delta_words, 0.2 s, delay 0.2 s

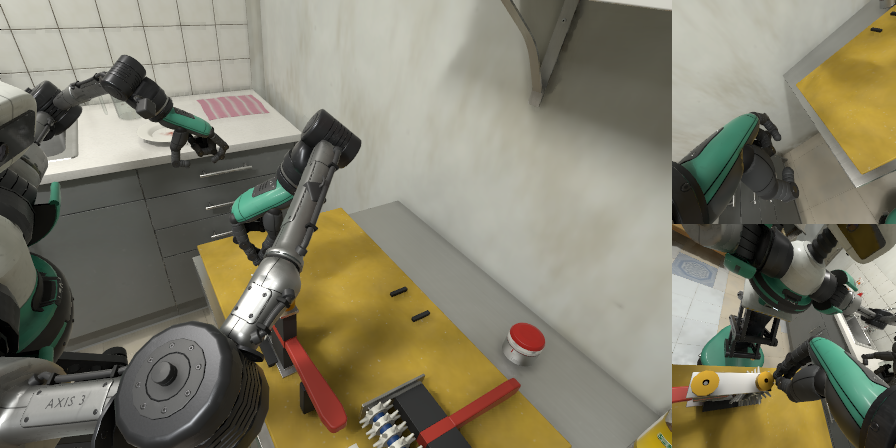R -99 395 446, 0 100 0, -100 0 1, 0, tips 15 44 123, 23 50 125, 6 49 124, -10 40 64, -21 39 58. L -278 403 742, 0 100 0, -87 0 -49, 28, tips 16 -17 107, 16 -77 107, 6 -44 74, -10 -40 66, -22 -39 60. Base. Camera 613, 3 59 81, 100 -6 0

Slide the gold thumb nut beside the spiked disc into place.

R up 11 away 1 ccw 2 open 26t500477502i502525502m500521501r500500501l500500501 L right 0 close 1t500500500i500501500m500500500r500500499l500500500 B500500500
